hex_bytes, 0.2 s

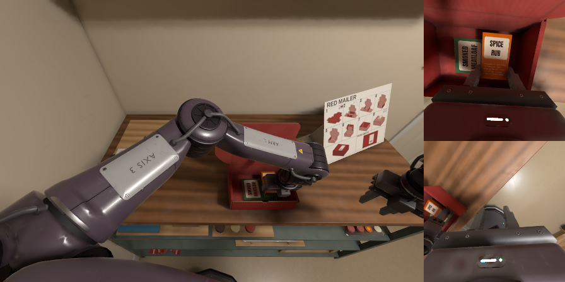R 461 481 195, 3 99 10, 76 5 -65, 41. L 233 610 313, 0 97 26, 100 0 0, 57. Base. Head 16 47. Camera 1531, 0 73 68, 100 0 0

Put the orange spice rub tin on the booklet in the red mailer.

7FF7F57FE800800800A137C57F08F2800800800921800800800800800
